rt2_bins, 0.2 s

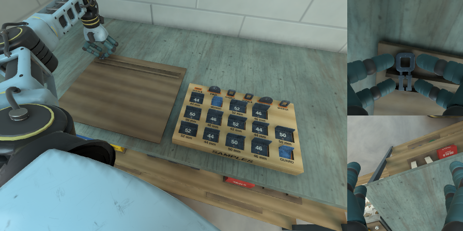R 332 -370 186, 0 0 -100, 0 100 0, 112, tips 19 -66 131, 19 66 131, -19 66 131, -19 -66 131. L 433 648 14, 0 0 -100, 52 -85 0, 23, tips 18 19 109, 19 -20 109, -19 -20 109, -19 19 109. Base. Head 36 56. Camera 110 43 464, 45 33 -83, 59 -81 0

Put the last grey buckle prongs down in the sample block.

0 128 128 128 128 128 128 0 128 128 128 128 128 128 128 128 128 128 128 128 128 128 127 128 128 128 204 128 128 128 128 128 128 128 128 128 128 128 128 128 128 128 128 128
